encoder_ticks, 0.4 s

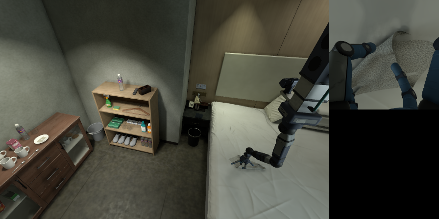R joints -29 -18 85 0 -68 24, 140 79 38, 0 0 -100, 100 9 0, 45, tips 0 -31 146, 113 0 130, 0 30 147, -114 0 129. Torso joints 488. Base. Camera -953 763 1529, 79 14 -60, 17 -99 0
1716,1845,3020,2045,1278,2321,45,0,-31,146,113,0,130,0,30,147,-114,0,129,488,0,0,2048

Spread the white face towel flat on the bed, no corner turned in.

1712,1867,2943,2049,1332,2322,45,0,-31,146,115,0,129,0,31,147,-114,0,130,488,0,0,2048
